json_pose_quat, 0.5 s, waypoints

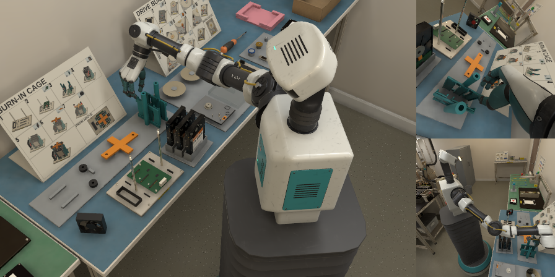R 415 -605 1003, 0 0 -100, 65 76 0, 21, tips 15 29 124, 24 65 125, 7 65 125, -10 40 66, -22 39 60. Base. Camera 259 680 2154, -6 -67 -74, -100 8 1
{"arm": {"position": [0.415, -0.605, 1.003], "rotation": [0.001, -0.346, -0.938, -0.001], "gripper": 0.021, "thumb": [0.015, 0.029, 0.124], "index": [0.024, 0.065, 0.125], "middle": [0.007, 0.065, 0.125], "ring": [-0.010, 0.040, 0.066], "little": [-0.022, 0.039, 0.060]}, "base": [0.000, 0.000, 0.000]}

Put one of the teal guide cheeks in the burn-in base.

{"arm": {"position": [0.410, -0.604, 0.977], "rotation": [0.000, -0.347, -0.938, 0.002], "thumb": [0.015, 0.028, 0.125], "middle": [0.007, 0.064, 0.126], "little": [-0.021, 0.039, 0.059]}}
